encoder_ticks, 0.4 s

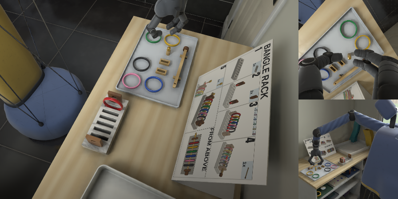R joints 101 5 -113 87 -64 15 125, 760 165 100, -4 9 -100, 66 75 4, 28, tips 0 -26 159, 15 24 160, -15 24 160. Torso joints 702. Base. Camera 900 -469 678, -13 48 -86, 93 36 6
3202,2099,760,3040,1325,2220,3473,28,0,-26,159,15,24,160,-15,24,160,702,0,0,2048

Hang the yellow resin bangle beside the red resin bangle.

3179,2006,729,2955,1309,2208,3409,18,0,-22,159,15,18,160,-15,19,160,702,0,0,2048
